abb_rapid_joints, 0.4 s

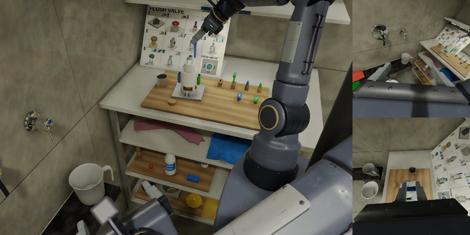R joints 43 1 -2 92 24 50 113, 432 -508 250, 65 6 -76, 10 -99 0, 23. L joints 43 -25 -7 124 50 77 81, 309 285 294, 68 -59 -44, -59 -79 17, 110. Torso joints 505. Base. Camera 116 498 707, 29 -72 -63, -93 -36 -1
T_ROB_R: MoveAbsJ [43.0,1.3,-1.8,92.0,24.1,50.1,112.6], vmax, fine, tool0;
T_ROB_R: g_MoveTo 22.8;
T_ROB_L: MoveAbsJ [43.5,-25.0,-6.8,123.6,50.1,76.9,80.6], vmax, fine, tool0;
T_ROB_L: g_MoveTo 110.0;
Set_torso [504.6];
Set_base [0.0,0.0,0.0];

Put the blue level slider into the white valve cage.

T_ROB_R: MoveAbsJ [37.9,5.9,1.7,90.3,19.5,45.0,119.6], vmax, fine, tool0;
T_ROB_R: g_MoveTo 0.0;
